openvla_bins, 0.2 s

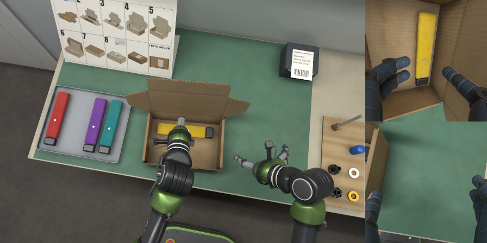R 245 104 867, 8 -25 96, 98 -17 -12, 126, tips 0 -75 145, 12 74 146, -12 74 147. L -7 42 896, 2 -13 99, 8 -99 -13, 48, tips 0 33 146, 12 -32 146, -12 -32 146. Base. Camera 1760, 1 -26 -97

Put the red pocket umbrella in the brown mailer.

128 128 128 128 128 128 255 128 128 128 128 128 128 128 128 128 122 128 127 126 127 123 96 128 128 128 128 128 128 128 128 128 128 128 128
